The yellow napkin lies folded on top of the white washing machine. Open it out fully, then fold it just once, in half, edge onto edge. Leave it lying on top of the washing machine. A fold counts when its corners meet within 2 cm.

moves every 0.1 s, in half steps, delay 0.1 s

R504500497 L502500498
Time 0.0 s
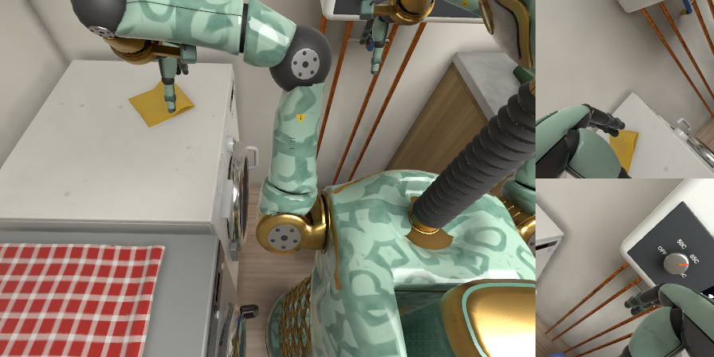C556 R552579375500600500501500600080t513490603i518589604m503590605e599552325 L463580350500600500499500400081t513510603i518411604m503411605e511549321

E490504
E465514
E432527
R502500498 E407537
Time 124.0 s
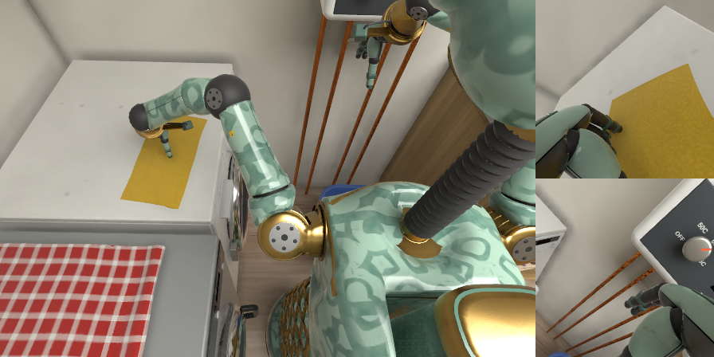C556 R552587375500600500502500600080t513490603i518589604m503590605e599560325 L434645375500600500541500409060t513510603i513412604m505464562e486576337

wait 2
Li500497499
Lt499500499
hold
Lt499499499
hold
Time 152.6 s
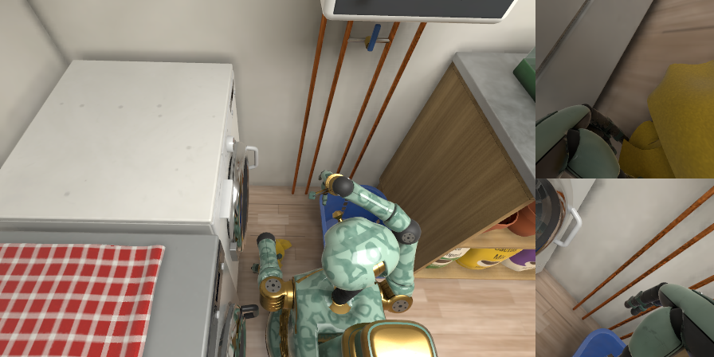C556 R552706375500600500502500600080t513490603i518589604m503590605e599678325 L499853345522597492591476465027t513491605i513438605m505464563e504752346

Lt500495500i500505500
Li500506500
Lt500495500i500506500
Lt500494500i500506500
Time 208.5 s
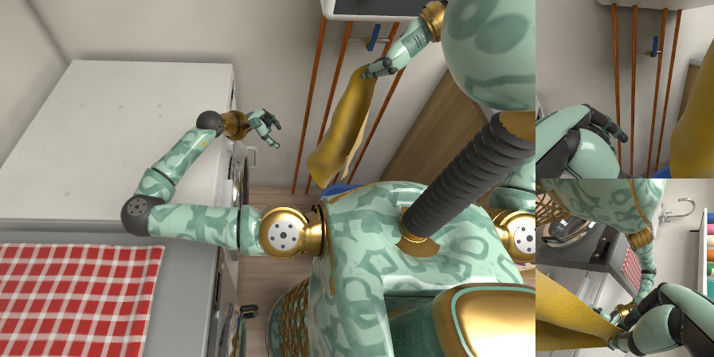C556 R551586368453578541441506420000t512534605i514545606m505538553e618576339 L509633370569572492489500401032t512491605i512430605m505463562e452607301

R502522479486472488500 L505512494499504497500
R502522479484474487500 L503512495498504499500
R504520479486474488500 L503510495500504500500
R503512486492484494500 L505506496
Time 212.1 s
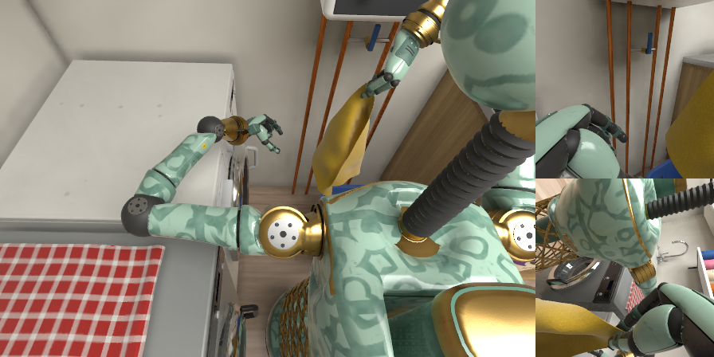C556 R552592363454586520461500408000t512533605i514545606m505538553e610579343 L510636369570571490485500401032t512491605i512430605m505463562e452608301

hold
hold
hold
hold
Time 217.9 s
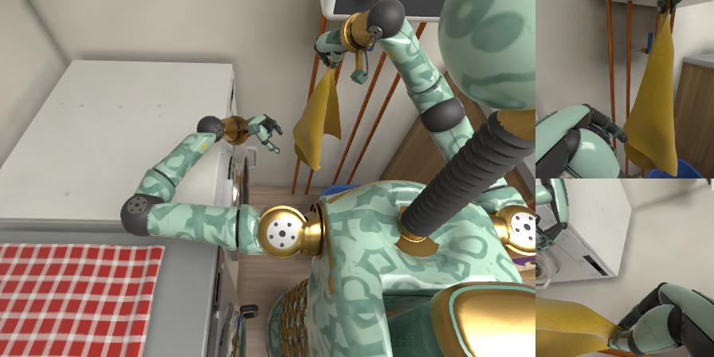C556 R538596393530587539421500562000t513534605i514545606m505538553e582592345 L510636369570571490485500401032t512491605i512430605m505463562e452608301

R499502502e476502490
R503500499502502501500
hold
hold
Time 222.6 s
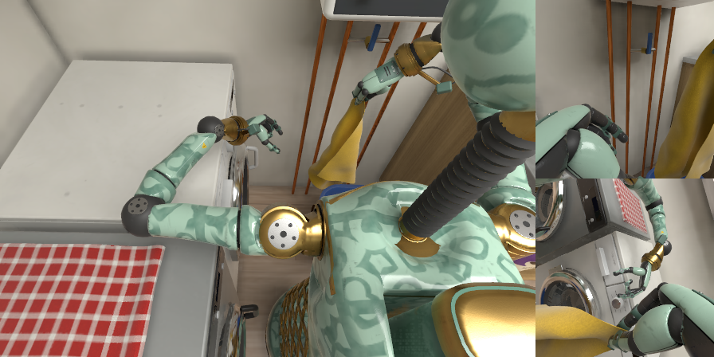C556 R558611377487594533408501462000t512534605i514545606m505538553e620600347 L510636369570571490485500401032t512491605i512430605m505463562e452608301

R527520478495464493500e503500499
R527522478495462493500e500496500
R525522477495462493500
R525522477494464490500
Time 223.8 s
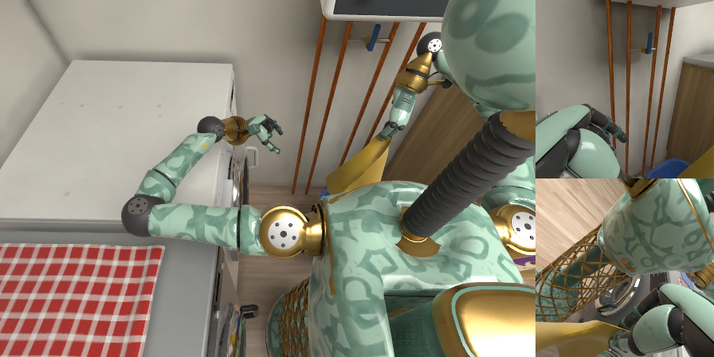C556 R574626363487599508468504405000t512534605i514545606m505538553e621596346 L510636369570571490485500401032t512491605i512430605m505463562e452608301

R525522477495464493500e493492501
R525522477496462491500e491488500
R523520478496464491500e488486501
R514512485496478494500e491490500
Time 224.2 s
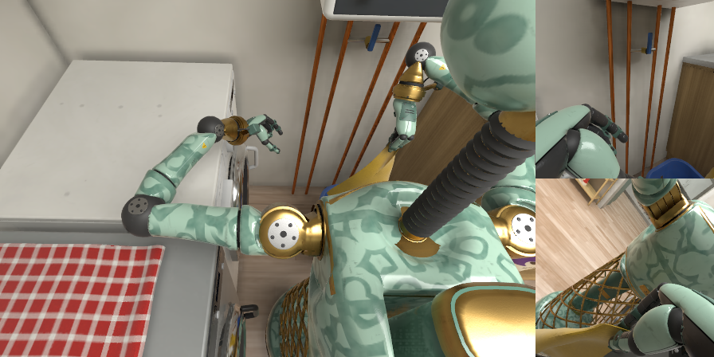C556 R579631358491600502496501400000t511534605i514545606m505538553e620593346 L510636369570571490485500401032t512491605i512430605m505463562e452608301

hold
R502500496500500500500
hold
hold
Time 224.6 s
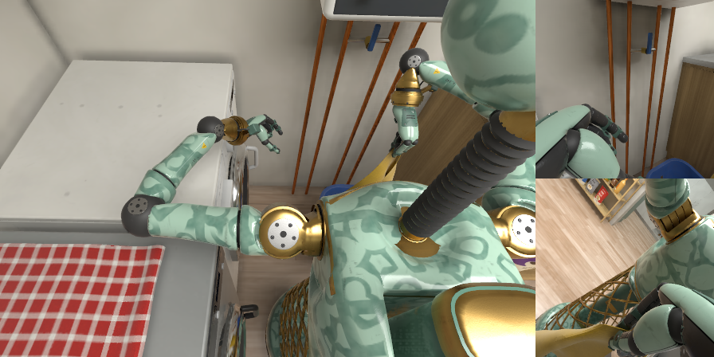C556 R580632357493600500502500400000t511534605i514545606m505538553e620593346 L510636369570571490485500401032t512491605i512430605m505463562e452608301

hold
hold
hold
hold
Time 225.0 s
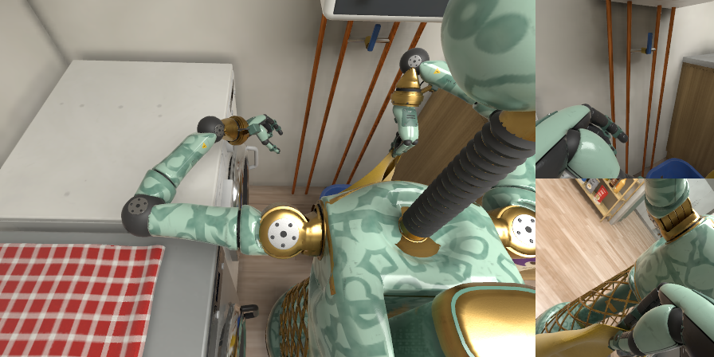C556 R580632357493600500502500400000t511534605i514545606m505538553e620593346 L510636369570571490485500401032t512491605i512430605m505463562e452608301

hold
hold
hold
hold
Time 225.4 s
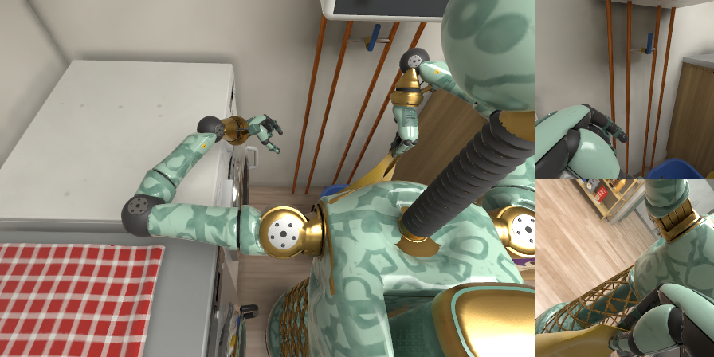C556 R580632357493600500502500400000t511534605i514545606m505538553e620593346 L510636369570571490485500401032t512491605i512430605m505463562e452608301

hold
hold
hold
hold
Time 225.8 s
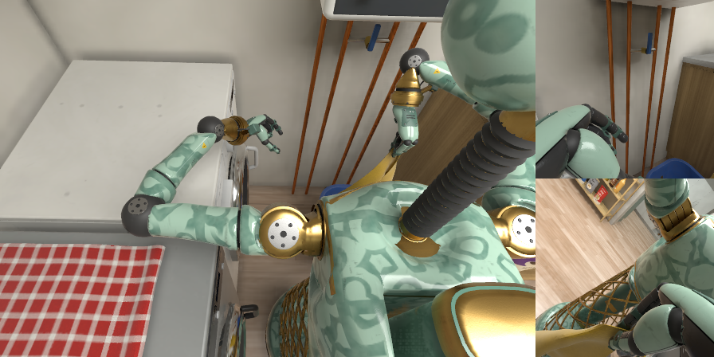C556 R580632357493600500502500400000t511534605i514545606m505538553e620593346 L510636369570571490485500401032t512491605i512430605m505463562e452608301

hold
hold
hold
hold
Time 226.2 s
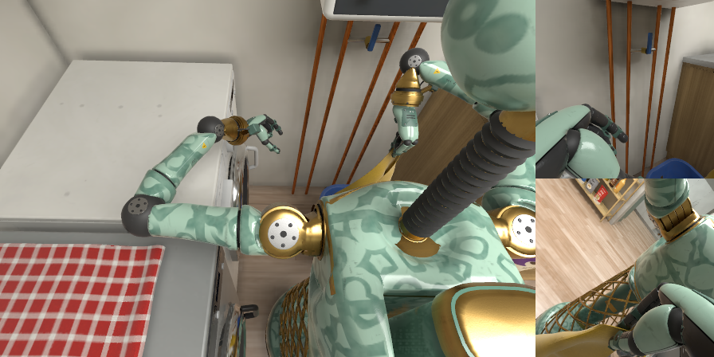C556 R580632357493600500502500400000t511534605i514545606m505538553e620593346 L510636369570571490485500401032t512491605i512430605m505463562e452608301

hold
hold
hold
hold
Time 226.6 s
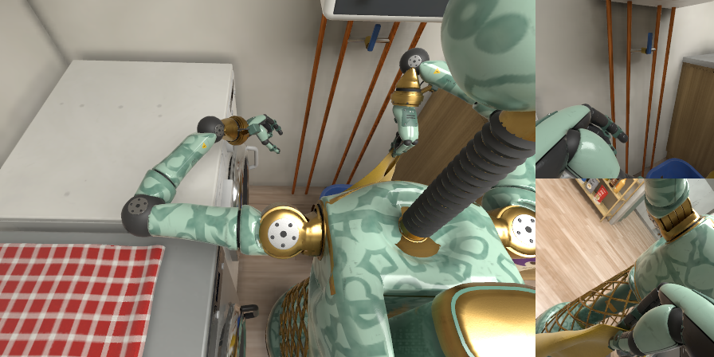C556 R580632357493600500502500400000t511534605i514545606m505538553e620593346 L510636369570571490485500401032t512491605i512430605m505463562e452608301

hold
hold
hold
hold
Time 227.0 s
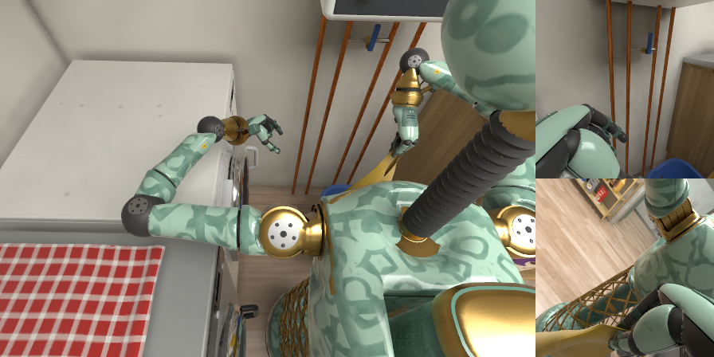C556 R580632357493600500502500400000t511534605i514545606m505538553e620593346 L510636369570571490485500401032t512491605i512430605m505463562e452608301

hold
hold
hold
hold
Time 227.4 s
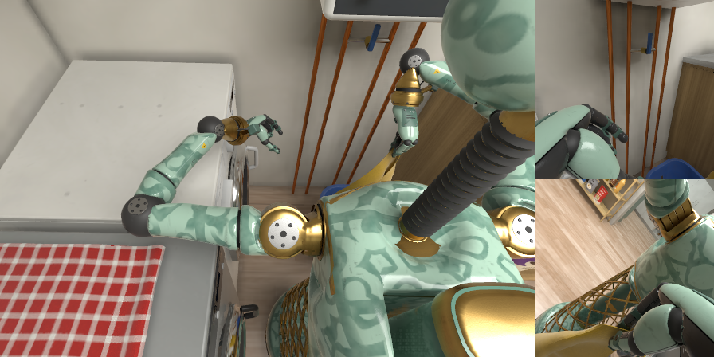C556 R580632357493600500502500400000t511534605i514545606m505538553e620593346 L510636369570571490485500401032t512491605i512430605m505463562e452608301

hold
hold
L527528500502504501500i500501500
L554558505501506503500t501494499i501506500m500500499
L563570508500506504500t500498500i500503500m499500500
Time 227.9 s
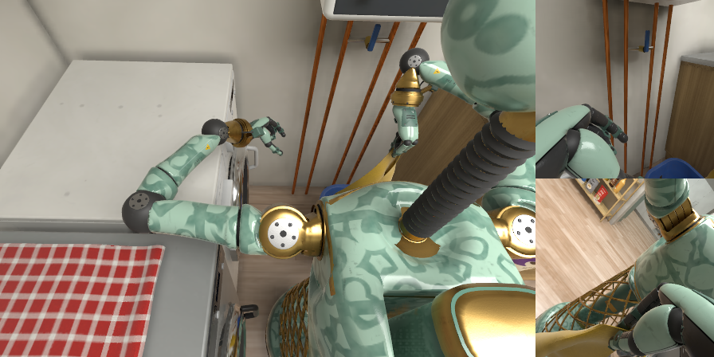C556 R580631357493600500502500400000t511534605i514545606m505538553e620593346 L515642370569572488483500401030t513490605i513432605m505463562e452606305

L561570509500504504500t500495500i500506500m500500499
L554560505500502504500t500501500i500499500m500500501
R502500496 L546550503503502504500t500501500i500499500
L542546501503504504500t500501500e527500557
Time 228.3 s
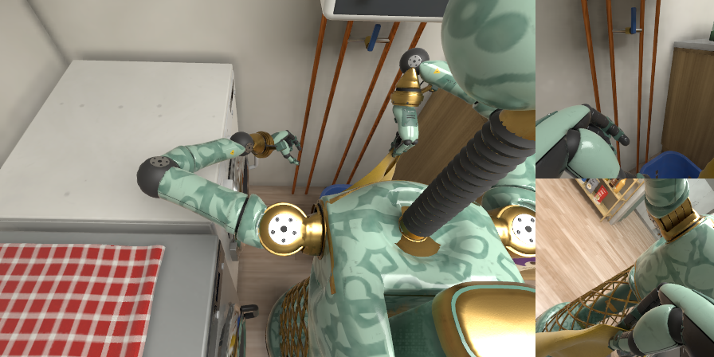C556 R580632357493600500502500400000t511534605i514545606m505538553e620593346 L526655372566574487480500402027t513488605i513434605m505463563e457601320

L546548499501512503500e530516556
L550552499502518501500e543508569
L547550499502524501500e570474583
L539544498501528503500e584460581
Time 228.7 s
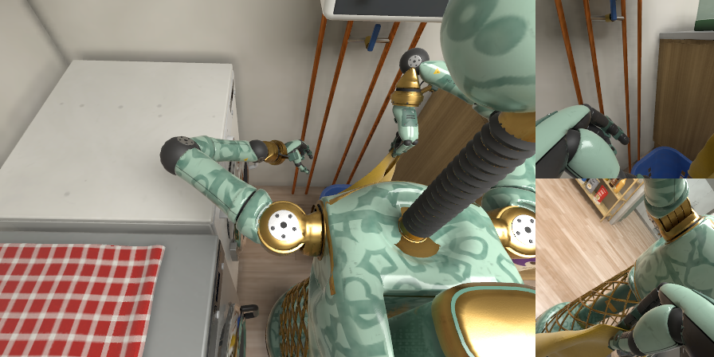C556 R580631357493600500502500400000t511534605i514545606m505538553e620593346 L536667372563574478467500406027t513488605i513434605m505463563e467601334

L533540501503528504500e586478569
L536542496503532504500e584504559
L539546495501534503500
L539546495501532503500
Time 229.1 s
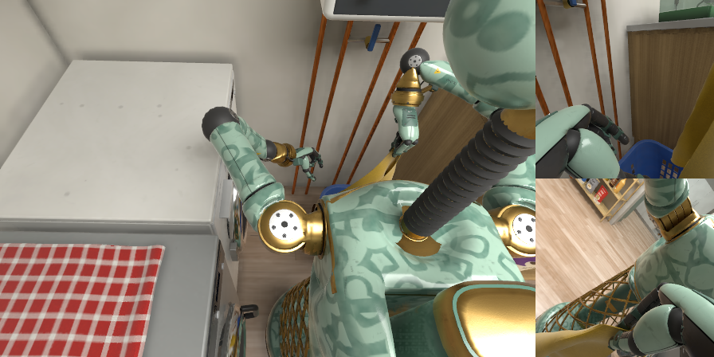C556 R580632357493600500502500400000t511534605i514545606m505538553e620592346 L544676372555576464445500416027t513488605i513434605m505463563e485600346

L540546496501532503500
L540546496504534502500
L530532495502524501500
L513514496502510501500
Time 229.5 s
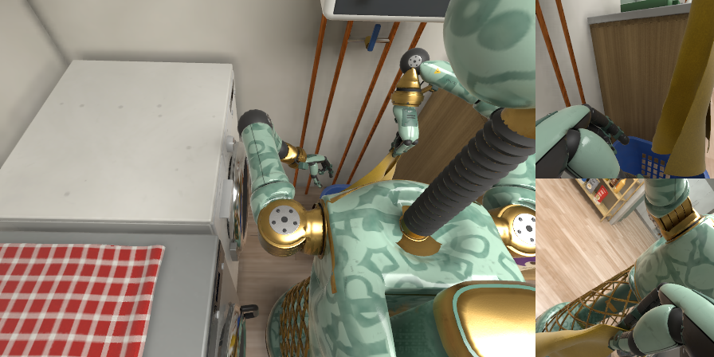C556 R580632357493600500502500400000t511534605i514545606m505538553e620592346 L551685371544576453428500431027t513488605i513434605m505463563e498608351

hold
hold
hold
hold
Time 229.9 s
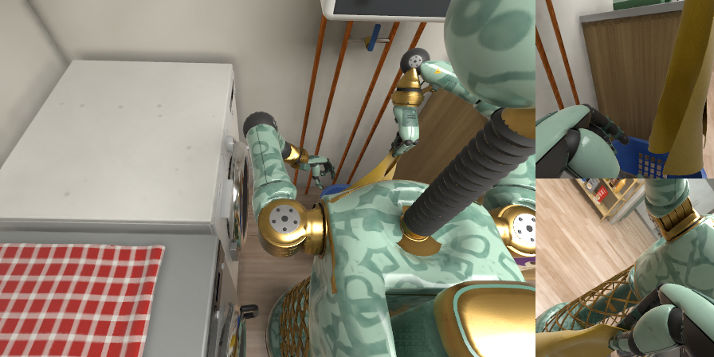C556 R580632357493600500502500400000t511534605i514545606m505538553e620592346 L551686371544577454427500432027t513488605i513434605m505463563e499608351

hold
L496498498
hold
hold
L503500495t500499500i500501500
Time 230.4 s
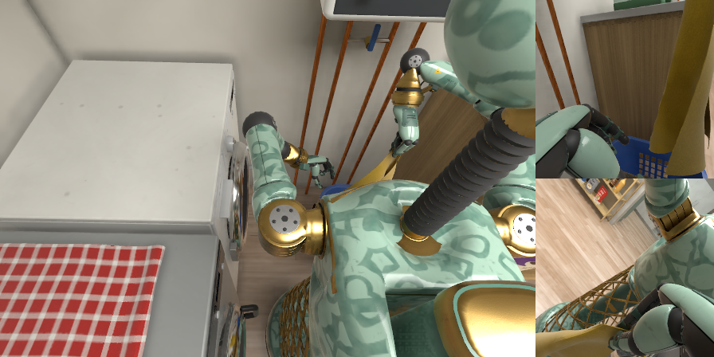C556 R580632357493600500502500400000t511534605i514545606m505538553e620592346 L551686371544577454427500431027t513488605i513434605m505463563e499608351

L508506484500502500500t500496500i500503500m500500499
L515512471500504500500t501490499i501509499m500500498
L518516464500504500500t500496500i500504500m500500499
L518516464502504501500t500501500i500499500
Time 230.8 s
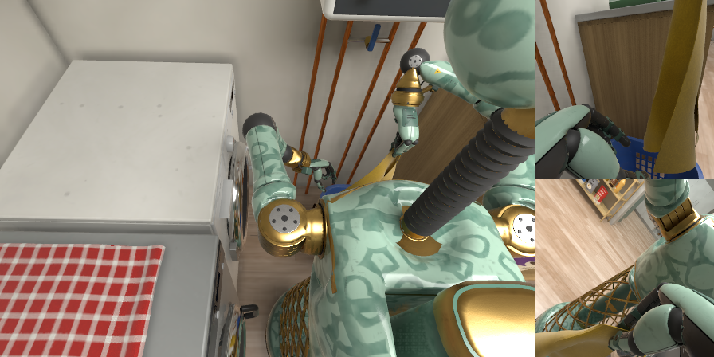C556 R580632357493600500502500400000t511534605i514545606m505538553e620592346 L554688367543577452426500433018t513482604i513440605m505463561e498610351

L517516466502504501500m500500501
L519516467502504501500
L520516465502506501500
L517514466
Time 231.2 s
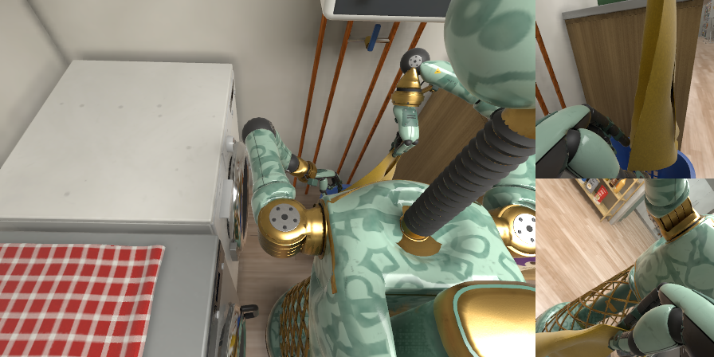C556 R580632357493600500502500400000t511534605i514545606m505538553e620592346 L558692360540578452423500436022t513485605i513437605m505463562e498613351

L511508479500502500500
hold
hold
hold
hold
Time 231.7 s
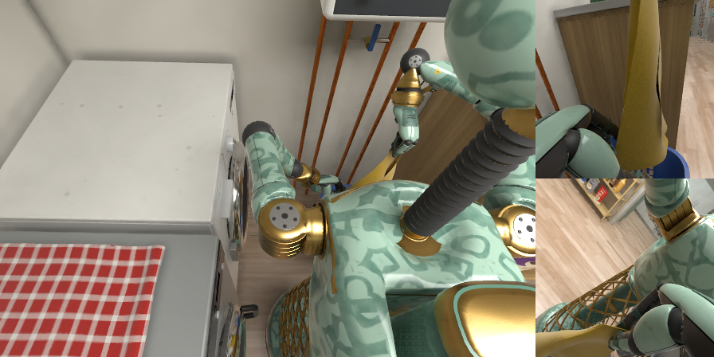C556 R580632357493600500502500400000t511534605i514545606m505538553e620592346 L559693357540578452423500437023t513485605i513437605m505463562e498615351

Lt500497500i500501500
Lt500494500i500504500
Lt500494500
Lt500495500i500504500
Lt500495500i500504500
Lt500496500i500504500
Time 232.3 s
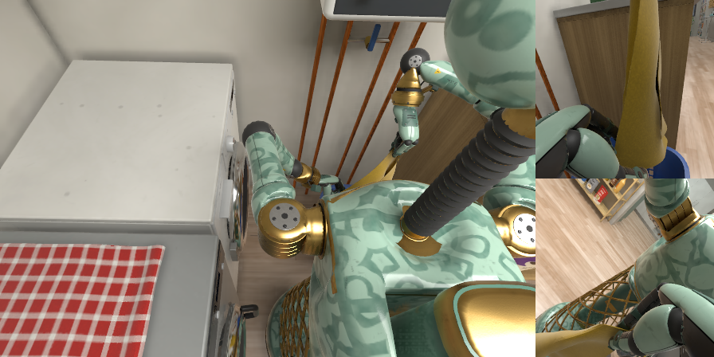C556 R580632357493600500502500400000t511534605i514545606m505538553e620592346 L559693357540578452423500437014t513478605i513441605m505463562e498614351

Lt500496500i500504500
Lt500495500i500504500
Li500504500
Lt500495500i500505500
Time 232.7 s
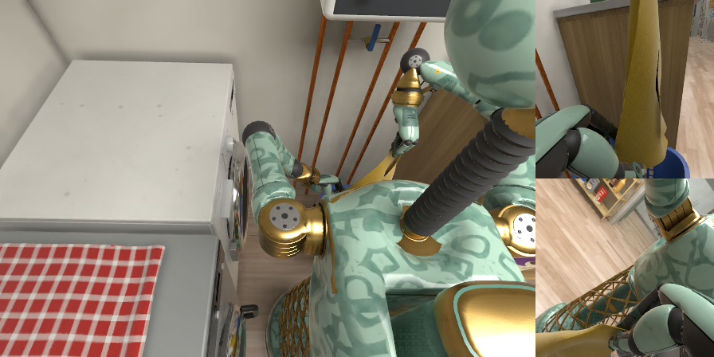C556 R580632357493600500502500400000t511534605i514545606m505538553e620592346 L559693357540578452423500437006t513473605i513446605m505463562e498614351

Lt500495500i500505500
Lt499495500i500505500
Lt499495500i500505500
Lt500495500i501505500
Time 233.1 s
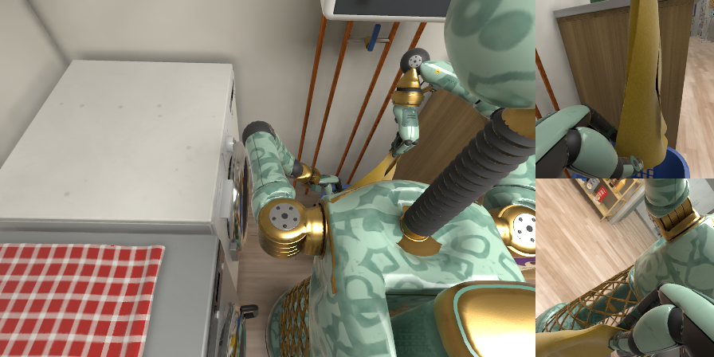C556 R580632357493600500502500400000t511534605i514545606m505538553e620592346 L559693357540578452423500437000t513467605i513451606m505463562e498614351

Lt500494500i501505500
Lt500493499i501506499
Li501507498
Lt500492498i500505498
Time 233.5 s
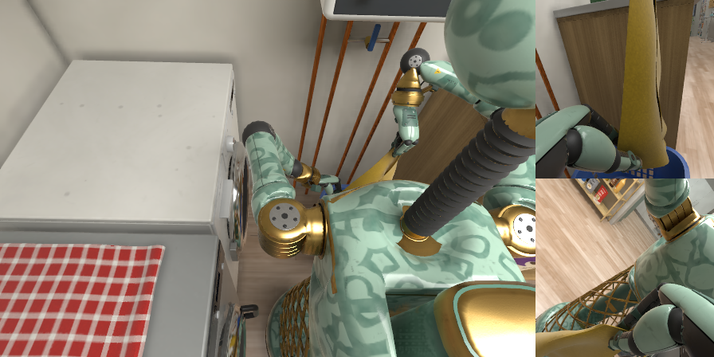C556 R580632357493600500502500400000t511534605i514545606m505538553e620592346 L559693357540578452423500437000t512465606i514454606m505463562e498614351

Lt501486496i502511496m500500499
Lt502480493i503518493m500500497
Lt503478491i504521491
Lm500500497
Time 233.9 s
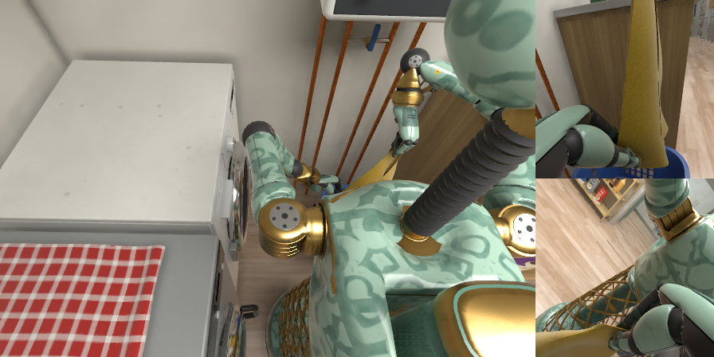C556 R580632357493600500502500400000t511534605i514545606m505538553e620592346 L559693357540578452423500437000t513463605i515454606m505463561e498614351

Lm500500497
hold
Lm500500497
hold
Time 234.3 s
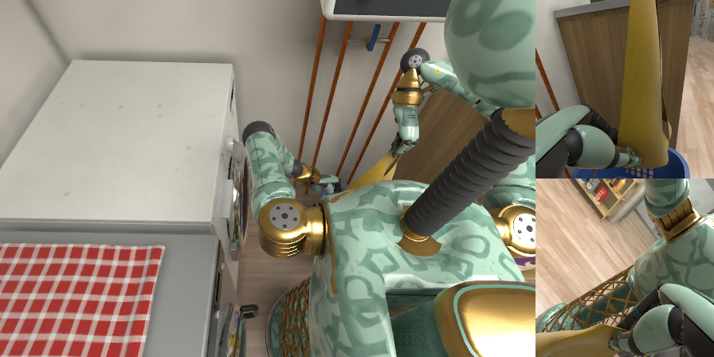C556 R580632357493600500502500400000t511534605i514545606m505538553e620592346 L559693357540578452423500437000t513463605i514455606m505463557e498614351

Lm500500498
Lm500500498
Lm500500498
Lm500500498
